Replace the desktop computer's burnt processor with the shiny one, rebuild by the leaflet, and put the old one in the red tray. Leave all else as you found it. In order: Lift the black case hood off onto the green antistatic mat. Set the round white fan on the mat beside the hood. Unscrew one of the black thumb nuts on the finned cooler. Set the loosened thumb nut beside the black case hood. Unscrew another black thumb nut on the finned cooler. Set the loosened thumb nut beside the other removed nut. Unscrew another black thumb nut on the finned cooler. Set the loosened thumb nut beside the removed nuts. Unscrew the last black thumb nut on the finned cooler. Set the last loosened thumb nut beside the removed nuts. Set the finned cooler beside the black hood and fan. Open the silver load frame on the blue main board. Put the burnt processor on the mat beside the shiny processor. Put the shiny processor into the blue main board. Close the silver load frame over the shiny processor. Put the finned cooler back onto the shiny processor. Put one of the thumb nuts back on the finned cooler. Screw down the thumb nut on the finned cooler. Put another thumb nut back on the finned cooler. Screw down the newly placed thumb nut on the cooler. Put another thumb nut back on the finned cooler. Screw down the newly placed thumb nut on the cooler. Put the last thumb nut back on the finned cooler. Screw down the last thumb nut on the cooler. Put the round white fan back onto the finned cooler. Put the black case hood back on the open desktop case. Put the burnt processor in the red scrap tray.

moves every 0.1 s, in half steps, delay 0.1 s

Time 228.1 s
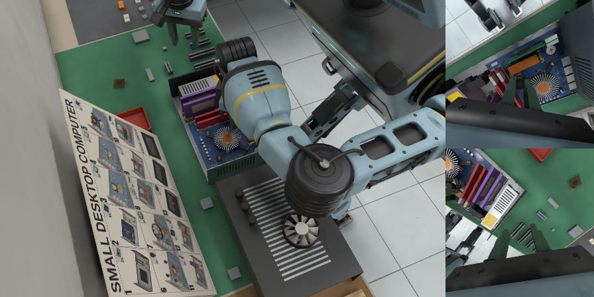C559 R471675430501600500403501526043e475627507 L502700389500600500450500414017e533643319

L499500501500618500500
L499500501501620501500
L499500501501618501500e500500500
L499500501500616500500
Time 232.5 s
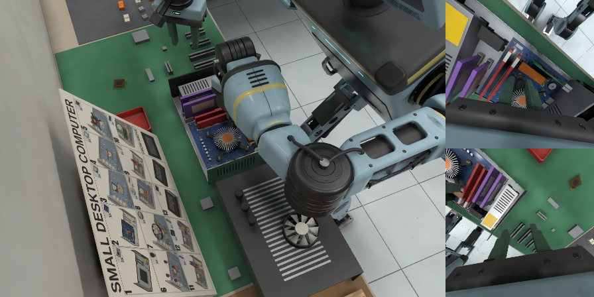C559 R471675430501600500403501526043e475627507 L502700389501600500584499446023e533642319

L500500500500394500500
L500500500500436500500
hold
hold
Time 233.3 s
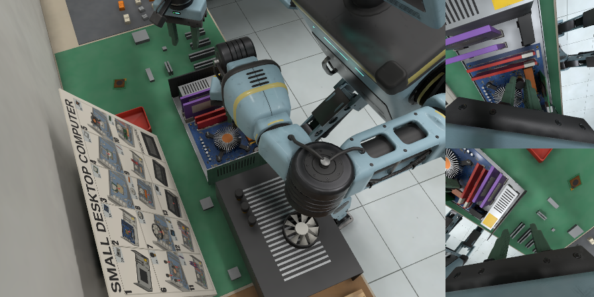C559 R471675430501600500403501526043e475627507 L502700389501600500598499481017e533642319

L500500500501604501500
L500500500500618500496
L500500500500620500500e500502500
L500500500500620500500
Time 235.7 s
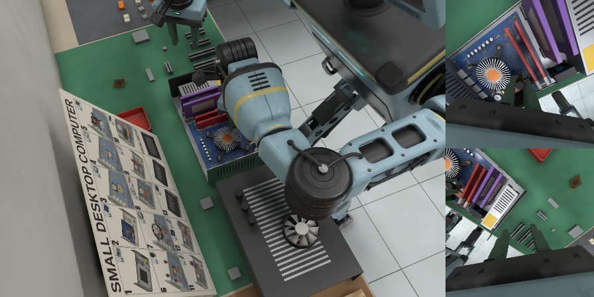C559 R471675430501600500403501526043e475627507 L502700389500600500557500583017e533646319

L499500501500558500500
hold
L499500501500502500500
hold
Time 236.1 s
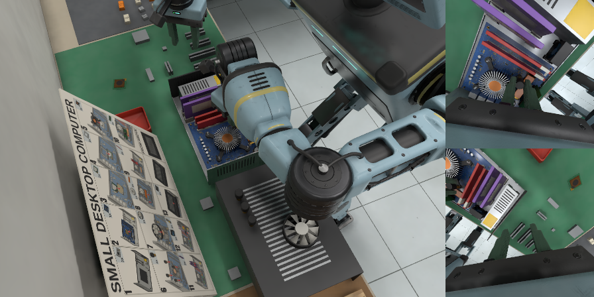C559 R471675430501600500403501526043e475627507 L502700389500600500576500565017e533645319

L499500501500496500515
L499500501500480500506
L499500499500456500500
L500502500500424500500
L500502500500398500500e500496500
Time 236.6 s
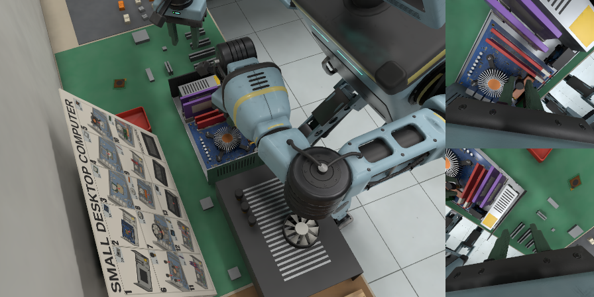C559 R471675430501600500403501526043e475627507 L502700389500600500559500581023e533645319

L501500501500388500500
L500498500500384500500
L500500500500384500500e500498500
L500500500500386500500
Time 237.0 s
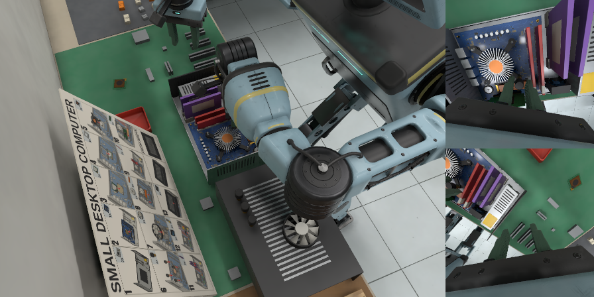C559 R471675430501600500403501526043e475627507 L502700389500600500480500598023e533645319

L500500500500386500500
L500500500500386500500e500496500
L500500500501384499500
L501500499501384499500
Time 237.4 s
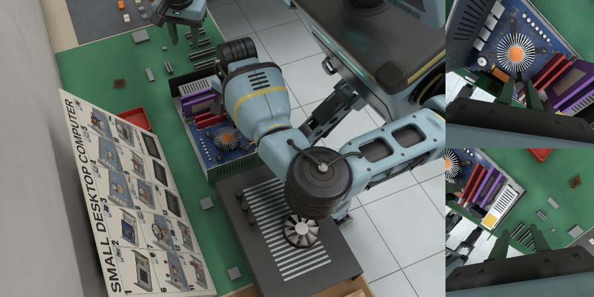C559 R471675430501600500403501526043e475627507 L502700389499600500413499550023e533644319

L501502499500386500500e500496500
L500502500499386499500
L499500501500384500500
L500498500500386500500e500494500
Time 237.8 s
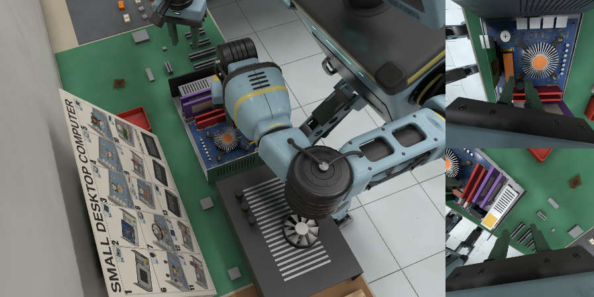C559 R471675430501600500403501526043e475627507 L502700389500600500405500467023e533644319

L501500499500386500500
L500500500500384500500
L500500500500384500500e500498500
L500500500500382500500
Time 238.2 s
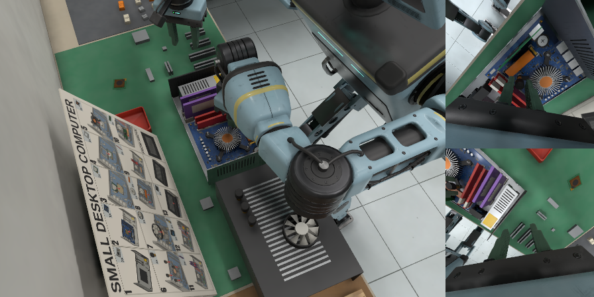C559 R471675430501600500403501526043e475627507 L502700389500600500462500407023e533643319

L500500500500382500500
L499500501500382500500e500496500
L499500501500384500500
L500500500500382500500e501492499
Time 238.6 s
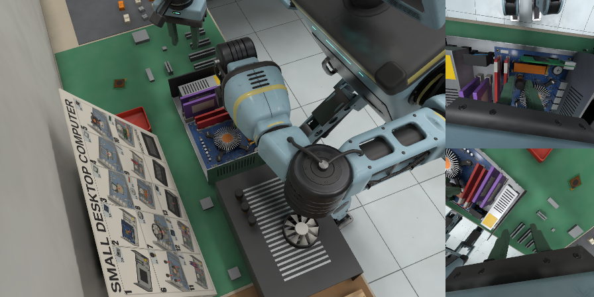C559 R471675430501600500403501526043e475627507 L502700389500600499537499407023e533643319

L501500499500380500500
L500500500500380500500
L500500500500398500500
L500500500500444500500e500496500
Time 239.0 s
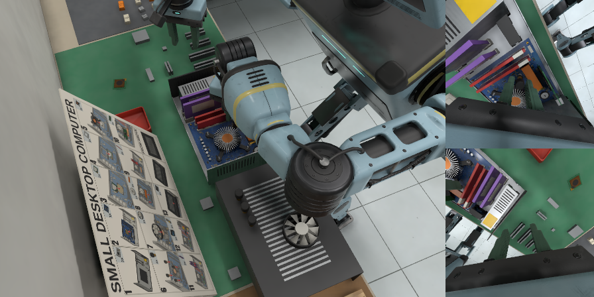C559 R471675430501600500403501526043e475627507 L502700389500600500595499469023e533642319

hold
hold
hold
L499500499501516501488
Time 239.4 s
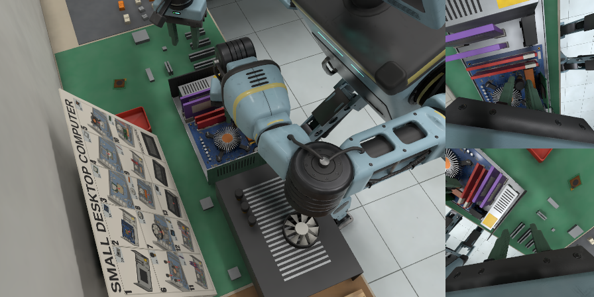C559 R471675430501600500403501526043e475627507 L502700389501600500600499494023e533642319

L499500499501538501500
L497500500500572500500
L499500499499602501500e500500500
L497500500500616500500
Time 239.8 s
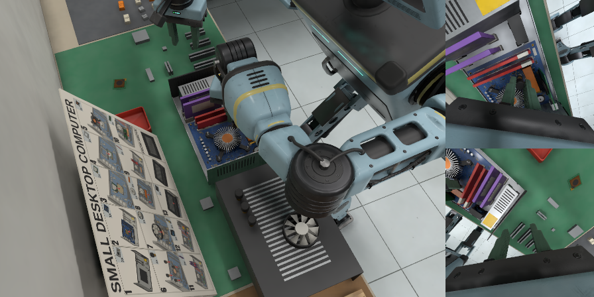C559 R471675430501600500403501526043e475627507 L502700389501600500590500456017e533643319

L497500500500616500500
L497500500500618500500e500500500
L499500499500620500500
L499498499500620500500
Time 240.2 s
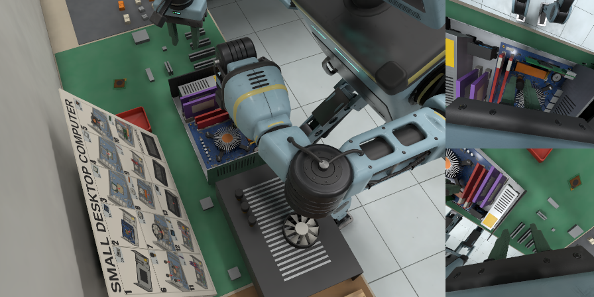C559 R471675430501600500403501526043e475627507 L502700389500600500535500406017e533643319

L500498500500620500500e500500500
L500498500500618500500
L500498500500618500500
L500498500500616500500e500500500
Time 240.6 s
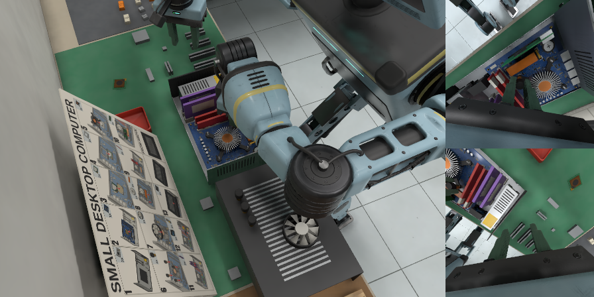C559 R471675430501600500403501526043e475627507 L502700389500600500450500414017e533644319

L500498500500616500500
L500498500500616500500
L500498500500618500500e500498500
L500498500500618500500
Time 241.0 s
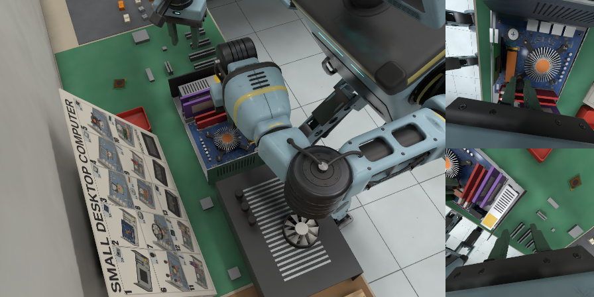C559 R471675430501600500403501526043e475627507 L502700389500600500400500493017e533644319

L500498500500616500500
L500498500500616500500e500500500
L500498500500616500500
L500498500500616500500
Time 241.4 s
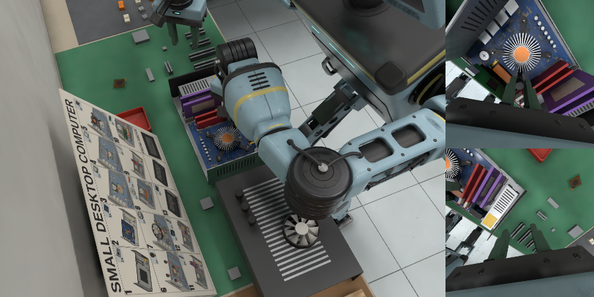C559 R471675430501600500403501526043e475627507 L502700389500600500429500571017e533645319

L500498500500616500500e500498500
L500498500500616500500
L501500501500616500500
L501500501500618500500e500500500
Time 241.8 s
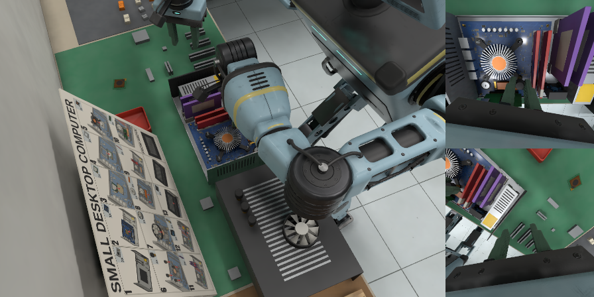C559 R471675430501600500403501526043e475627507 L502700389500600500506500600017e533645319

L500500500500616500500
L500500500500602500500
L500500500500558500500
L500500500500522500500
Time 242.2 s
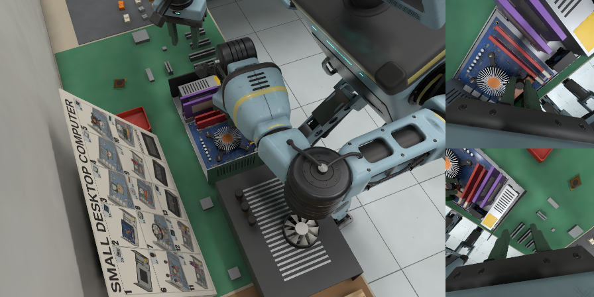C559 R471675430501600500403501526043e475627507 L502700389500600500573500568017e533645319

hold
hold
hold
L500500500500500500514
L500500500500500500509
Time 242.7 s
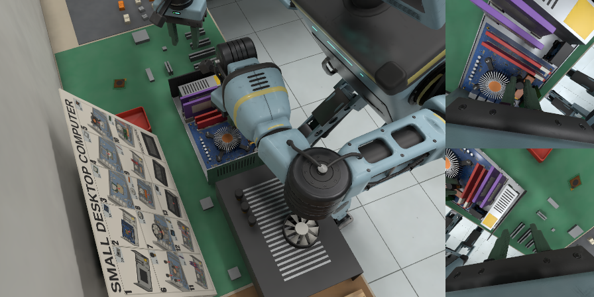C559 R471675430501600500403501526043e475627507 L502700389500600500576500565017e533645319

hold
hold
L500492500500498500500
L500472500500494500500
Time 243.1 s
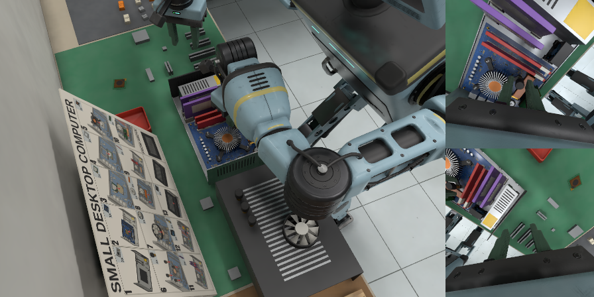C559 R471675430501600500403501526043e475627507 L502700389500600500575500566026e533645319

L500456494500480500500
L500452476500454500500e512468481
L501460457500432500500e518468471
L500472446500414500500e525476460
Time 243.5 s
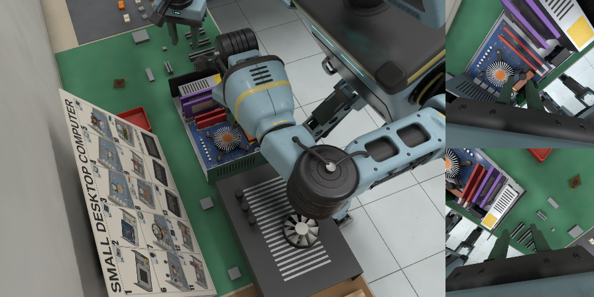C559 R471675430501600500403501526043e475627507 L502690385500600500552500585026e536639315

L501482442500404500500e528488458
L501486436500400500500e532486456
L502486429500400500500e538488448
L503486425501400499500e540486453
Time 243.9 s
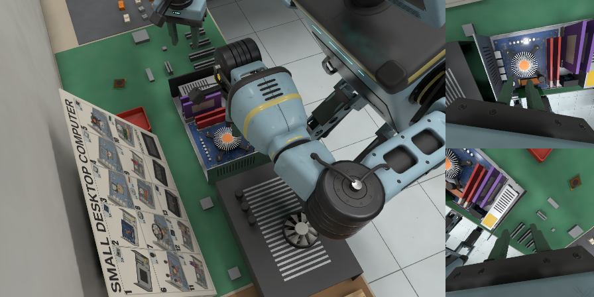C559 R471675430501600500403501526043e475627507 L502687371499600500482500598026e543636305

L505486426500400497500e542486454
L502482426500400500500
L502488426500402500500
L499484426500402500500
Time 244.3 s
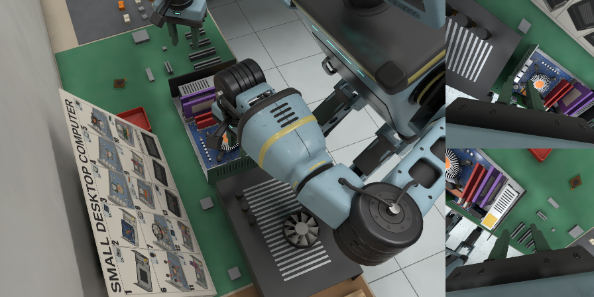C559 R471675430501600500403501526043e475627507 L503684355499600501420499560026e552634295

L499486426499400499500e542482468
L500486425499400499500
L501484428500404500500
L501486439500416500500
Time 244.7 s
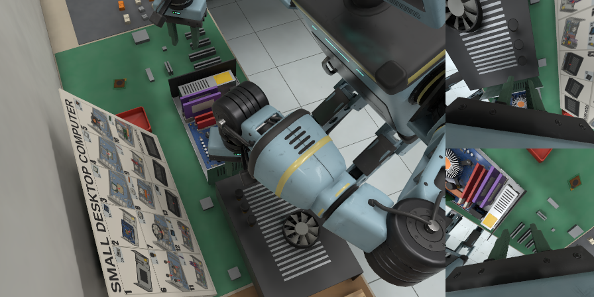C559 R471675430501600500403501526043e475627507 L503681341500600500400500500026e559632290

L500490455500436500500e526488486
L499496477499468499500e514488494
L500498494499490499500e504494498
hold
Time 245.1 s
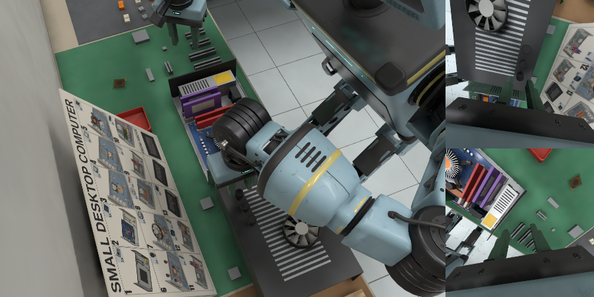C559 R471675430501600500403501526043e475627507 L503679333500600500407500463026e565630287

hold
hold
L500518500500500500506
L500536500
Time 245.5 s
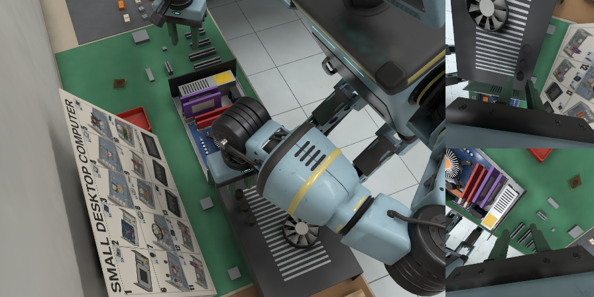C559 R471675430501600500403501526043e475627507 L503680333500600500407500463027e564630287

L500542500
L499534499500502500497
L500518500
L500506500500500500500
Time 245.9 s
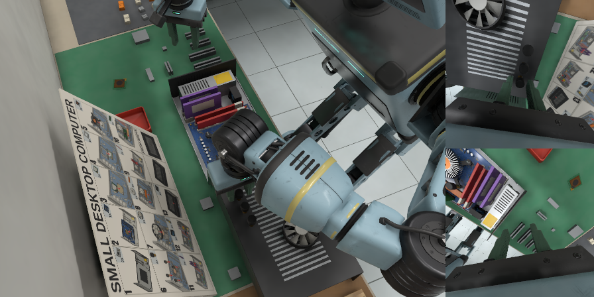C559 R471675430501600500403501526043e475627507 L503687333500600500407500463029e564634286

hold
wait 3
L500500500500500500485
hold
hold
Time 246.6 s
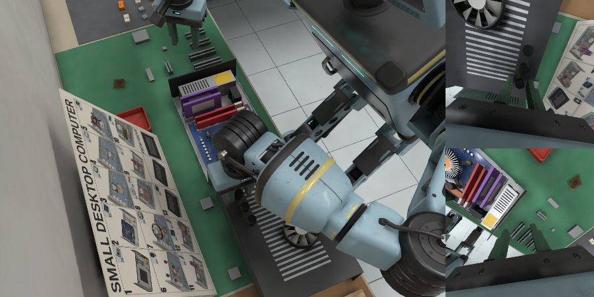C559 R471675430501600500403501526043e475627507 L503687333500600500407500463017e564634286

hold
L497492506500490500500
L494480516500472500500
L490478526500448500500
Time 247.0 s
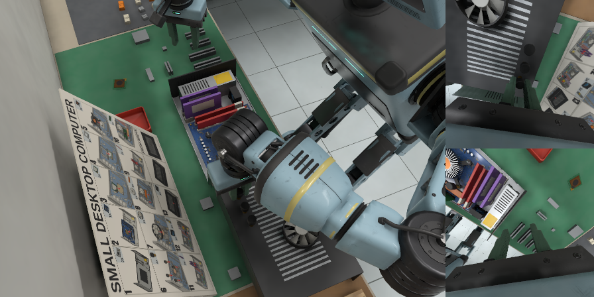C559 R471675430501600500403501526043e475627507 L502686335500600500411500454017e563633287

L487488532500420500500e478484518
L486498536500402500500e474482523
L485500543500396500500e473484524
L486500549501396501500e469486529
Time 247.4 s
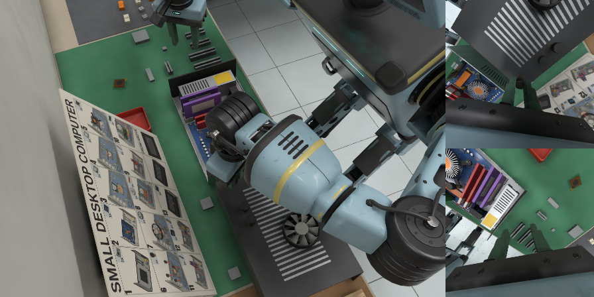C559 R471675430501600500403501526043e475627507 L499684342500600500458500409017e557630292

L484500550500396500500e468480533
L484502550500396500500
L481500551501394501500
L483500549501394501500e471484536
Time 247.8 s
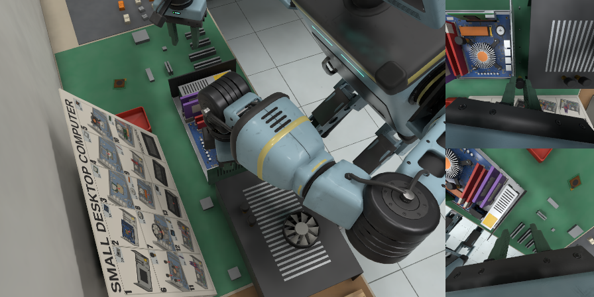C559 R471675430501600500403501526043e475627507 L496684353500600500534500406017e550626299

L484500548500396500500e472482537
L484506542500396500500e475482537
L485512538500396500500
L489524527500396500500
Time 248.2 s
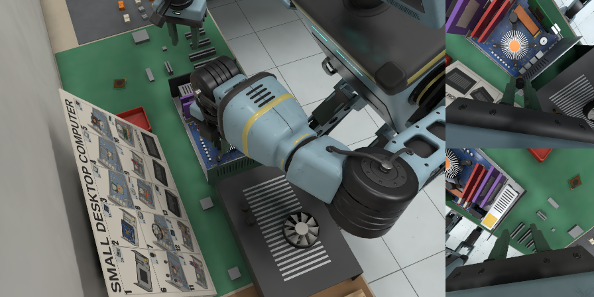C559 R471675430501600500403501526043e475627507 L492686363500600500590499457017e545623307

L495542517501398501500
L498550509501414501500e489510509
L500542503500444500500e493508505
L500526500500470500500e496502504
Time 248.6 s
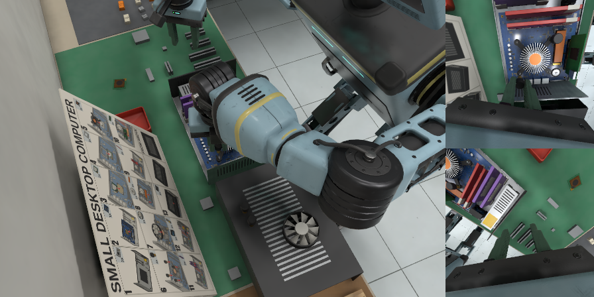C559 R471675430501600500403501526043e475627507 L492694365500600500599500513017e543624309

Le500500500
hold
L500498500500500500500
hold
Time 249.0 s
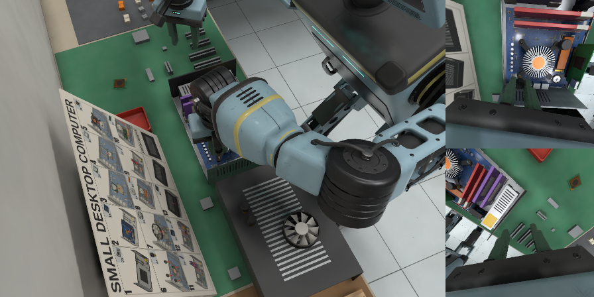C559 R471675430501600500403501526043e475627507 L492696365500600500598500521017e542625309

L500504500
L500508500
L501510499
L501510499
L499510499
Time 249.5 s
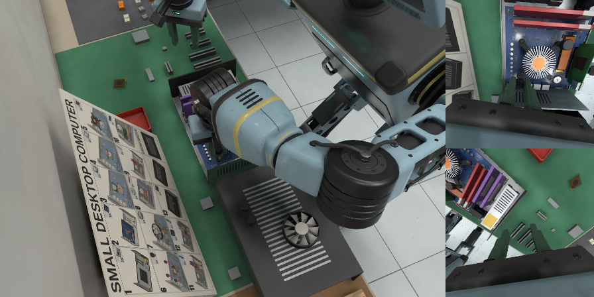C559 R471675430501600500403501526043e475627507 L492698365500600500598500521017e542626309

L499510499
L500508500
L500506500
hold
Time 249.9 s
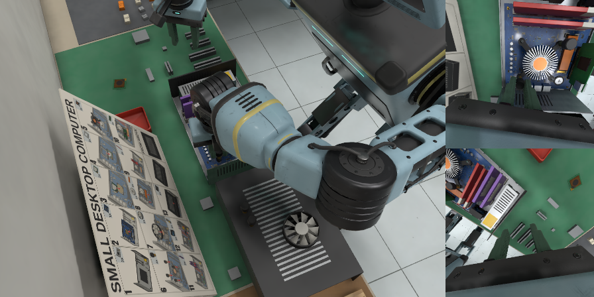C559 R471675430501600500403501526043e475627507 L492699365501600500598499521017e542627309

L500500500
hold
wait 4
L499500501499516501500
L499500501499538501500
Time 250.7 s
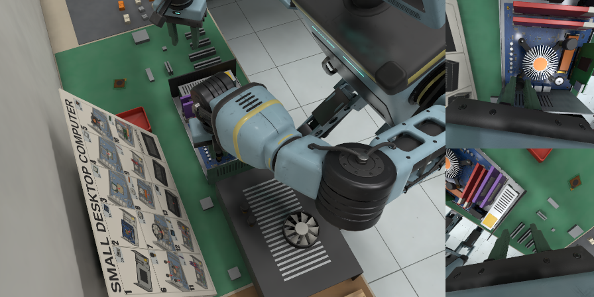C559 R471675430501600500403501526043e475627507 L492699365500600500598500520017e542627309

L500500500500572500500
L500500500500602500500e500516494
L500500500500616500500
L500500500500620500500e499510499
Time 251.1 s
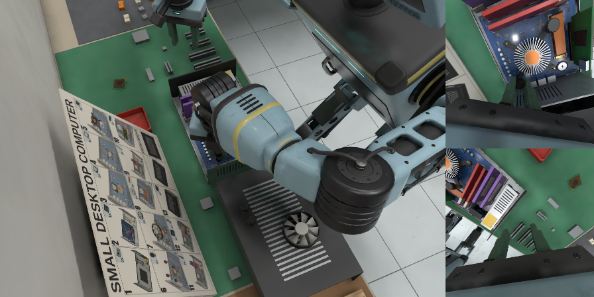C559 R471675430501600500403501526043e475627507 L492699365500600499596500472017e542629308

L499500501500622500500
L500500500500622500500
L500500500500620500500e500510497
L500500500500620500500
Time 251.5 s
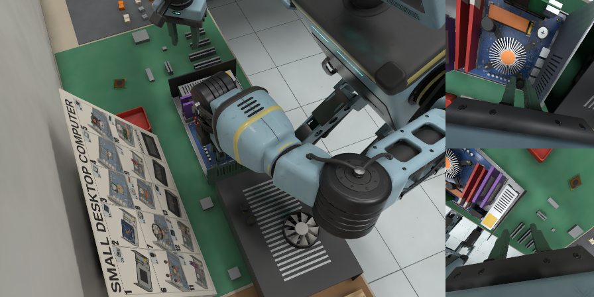C559 R471675430501600500403501526043e475627507 L492699365499600500528500404017e542633307

L501500501500620500500
L501500501500620500500e500512497
L501500501499622499500
L500500500499622499500e497504503
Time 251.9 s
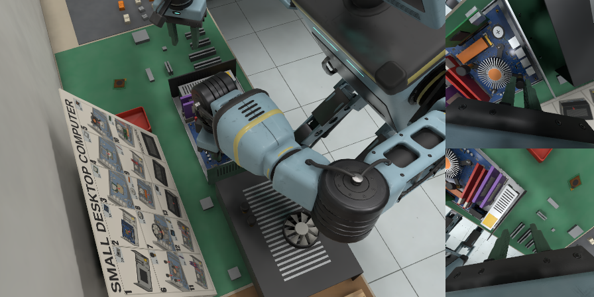C559 R471675430501600500403501526043e475627507 L492699365499600500443500418017e542635307

L500500500500620500500
L500498500500616500500
L500498500500616500500e500510497
L500498500500618500500
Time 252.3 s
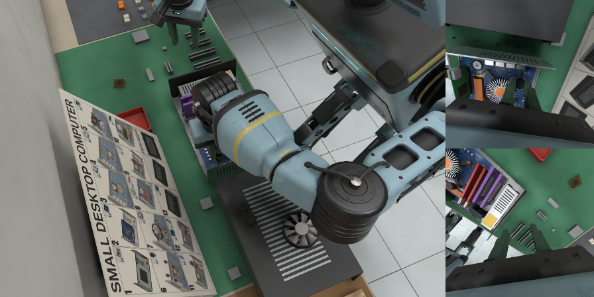C559 R471675430501600500403501526043e475627507 L492699365500600500400500491017e541637307

L500498500500620500500e500502500
L500500500500622500500
L500500500500620500500
L500500500500620500500e500504500
